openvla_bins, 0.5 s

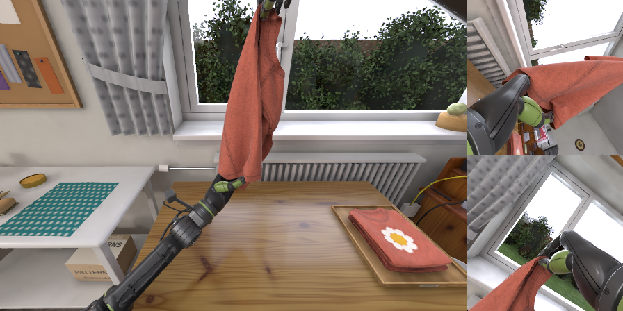R 62 -292 358, -14 20 97, -9 -98 19, 0, tips 15 41 125, 22 52 126, 4 49 126, -12 47 122, -28 49 109. L 36 42 499, 85 -46 -23, 2 47 -88, 35, tips 15 -22 124, 21 -72 126, 4 -72 125, -12 -73 122, -28 -75 109. Base. Head 0 29. Camera 542, 0 -88 -48

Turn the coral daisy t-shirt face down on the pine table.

128 128 128 128 128 128 1 128 128 128 128 128 128 128 128 128 128 128 128 128 128 128 122 128 127 128 139 109 94 128 128 128 128 128 128 128 128 128 128 128 128 128 128 128 128 128 128 128 128
